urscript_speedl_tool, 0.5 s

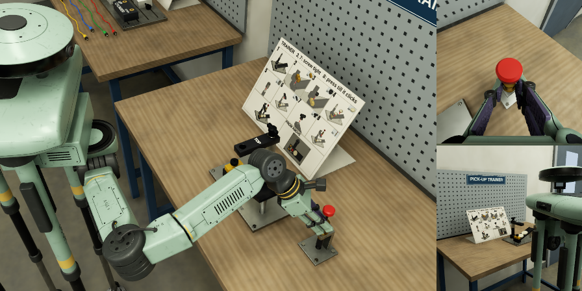R 273 915 677, 63 77 -10, -16 0 -99, 23. Base. Camera 1037, 0 69 73, 100 -1 0

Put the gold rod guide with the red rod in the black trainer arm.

speedl(in_tool([0.100, -0.001, -0.118, 0.00, 0.00, 0.00]), a=5)
rq_move(225)
set_base([0.000, 0.000, 0.000])
